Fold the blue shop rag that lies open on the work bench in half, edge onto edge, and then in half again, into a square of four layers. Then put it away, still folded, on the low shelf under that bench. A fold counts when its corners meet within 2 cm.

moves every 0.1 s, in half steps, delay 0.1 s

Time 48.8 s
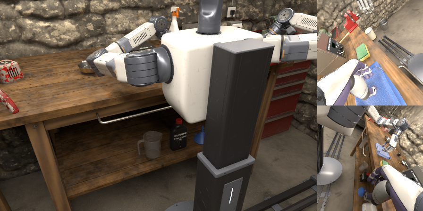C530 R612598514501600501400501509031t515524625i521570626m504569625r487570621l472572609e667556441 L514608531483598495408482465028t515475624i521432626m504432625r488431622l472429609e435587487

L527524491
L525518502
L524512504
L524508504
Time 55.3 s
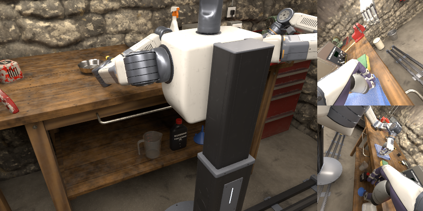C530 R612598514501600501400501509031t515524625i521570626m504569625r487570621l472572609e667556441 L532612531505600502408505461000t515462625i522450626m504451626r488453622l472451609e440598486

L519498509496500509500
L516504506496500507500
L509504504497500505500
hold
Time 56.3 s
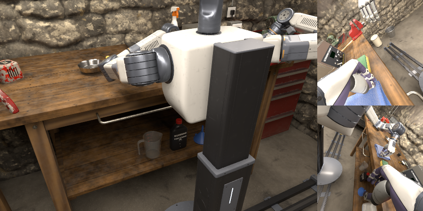C530 R612598514501600501400501509031t515524625i521570626m504569625r487570621l472572609e667556441 L535613532497600499408497461000t515462625i522450626m504451626r488453622l472451609e446594492

L502502501t500498498i499494500m500491500r499486501l499490501
Lt500508499i499486500m500489500r500484500l499483501
Lt501510499i500486499m500485500r501489500l500488500
Lt501511500i500487499m500490500r501493499l501494499
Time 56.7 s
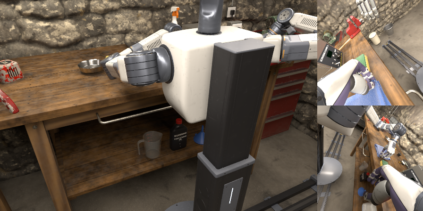C530 R612598514501600501400501509031t515524625i521570626m504569625r487570621l472572609e667556441 L536613533493600497408492462003t514463624i521445626m504444625r487442622l471441610e448592493

Lt500505500i500495500m500495500r500496500l501496499
Lt500501500i500499500
L500496500
L502480499497500505500i500501500
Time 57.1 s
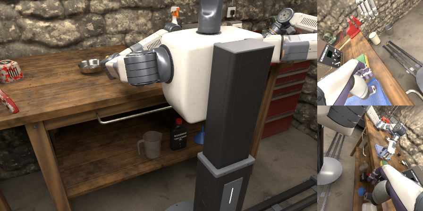C530 R612598514501600501400501509031t515524625i521570626m504569625r487570621l472572609e667556441 L536613533493600497408492461023t515473624i521434625m504434625r488435622l472433609e448592493

L498462499496500509500
L475458492495504512500
L450470482495506512500
L445494480498506507500
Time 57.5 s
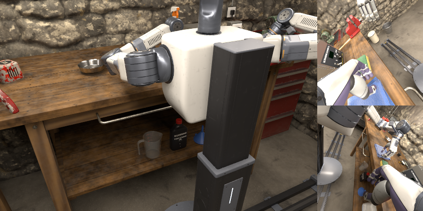C530 R612598514501600501400501509031t515524625i521570626m504569625r487570621l472572609e667556441 L534607532487599495408486463023t515472624i521434625m504434625r488434622l472432609e448587495

L459516484
L486528495
L512530505
L527524507
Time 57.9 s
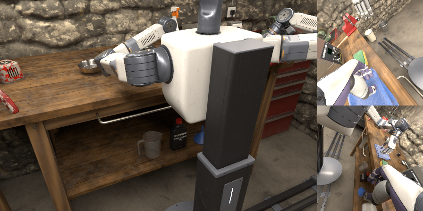C530 R612598514501600501400501509031t515524625i521570626m504569625r487570621l472572609e667556441 L525609529484599494408483465023t515472624i521435625m504434625r488434622l472432609e443588492

L529518507
L522512506
L518508506
L509508504
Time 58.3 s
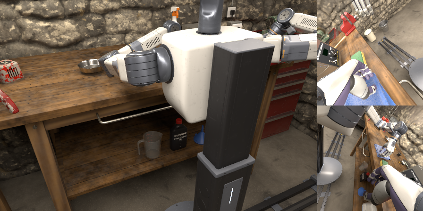C530 R612598514501600501400501509031t515524625i521570626m504569625r487570621l472572609e667556441 L531613530484599494408483465022t515472624i521435625m504434625r488434622l472432609e447590493

L505510503
hold
L500498500
L498476499501500498500
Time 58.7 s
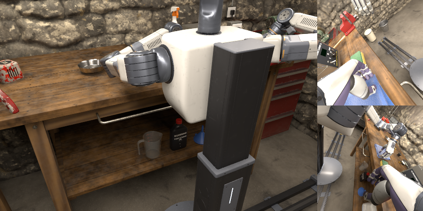C530 R612598514501600501400501509031t515524625i521570626m504569625r487570621l472572609e667556441 L532614531484599494408483465022t515472624i521435625m504435625r488434622l472432609e448591494

L491454498504500493500t500503500i500497500m500497500r500497500l500497500
L462446498507498481500
L430452494509496473500
L402466491511494470500
